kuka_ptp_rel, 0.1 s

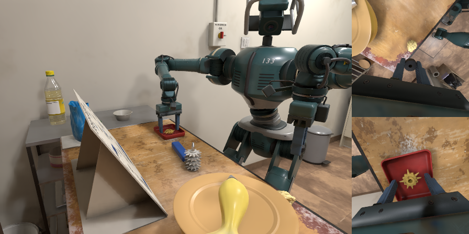R joints 93 69 -106 127 -97 79 -16, 347 -269 26, 0 0 -100, 97 -25 0, 72. L joints 114 64 -105 106 102 -94 141, 430 313 168, 0 0 -100, -99 -17 0, 28. Torso joints 358. Base. Camera 985 484 414, -64 -70 -32, -74 67 0

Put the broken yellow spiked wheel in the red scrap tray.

R: PTP_REL {A1 0.80, A2 0.21, A3 0.73, A4 0.15, A5 1.09, A6 1.01, A7 0.30}
L: GRIP(0.0)
